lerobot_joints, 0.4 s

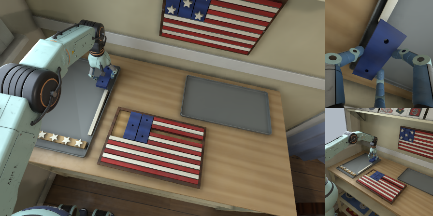R joints 2 66 45 0 65 -89, 689 -25 898, 0 0 -100, 6 100 0, 58, tips 0 -41 147, 28 21 145, -28 21 146. Torso joints 319. Base. Camera 160 -308 1647, 47 -3 -88, 14 -99 10
{"j1.pos": 2.1, "j2.pos": 65.9, "j3.pos": 44.7, "j4.pos": 0.4, "j5.pos": 65.0, "j6.pos": -89.0, "grip.pos": 41, "thumb_x.pos": 0.0, "thumb_y.pos": -41.3, "thumb_z.pos": 146.8, "index_x.pos": 27.7, "index_y.pos": 21.0, "index_z.pos": 145.3, "middle_x.pos": -28.2, "middle_y.pos": 20.7, "middle_z.pos": 145.5, "t1.pos": 319.5, "forward.pos": 0.0, "left.pos": 0.0, "turn_left.pos": 0.0}

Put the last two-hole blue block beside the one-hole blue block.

{"j1.pos": 4.8, "j2.pos": 53.9, "j3.pos": 69.2, "j4.pos": -2.1, "j5.pos": 53.6, "j6.pos": -90.3, "grip.pos": 31, "thumb_x.pos": 0.0, "thumb_y.pos": -35.4, "thumb_z.pos": 145.9, "index_x.pos": 24.2, "index_y.pos": 17.1, "index_z.pos": 144.4, "middle_x.pos": -24.7, "middle_y.pos": 16.8, "middle_z.pos": 144.5, "t1.pos": 319.5, "forward.pos": 0.0, "left.pos": 0.1, "turn_left.pos": 0.0}
